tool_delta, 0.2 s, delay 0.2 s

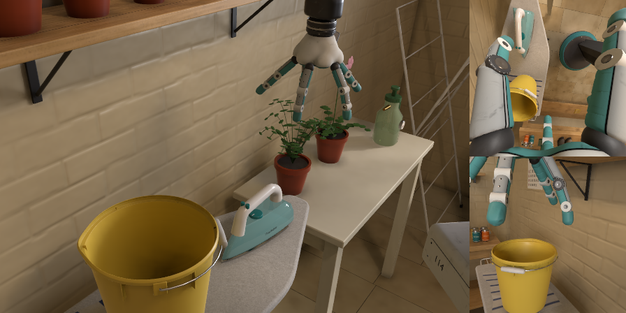R 181 406 963, 0 100 0, 12 0 -99, 158, tips 0 -90 147, 112 -36 130, 53 73 147, -53 73 147, -112 -36 130. Camera 1774, 1 50 87, 100 -2 0

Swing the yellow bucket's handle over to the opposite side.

R492506509495500521494t500507500i501500499m496494500r504494500l499500499
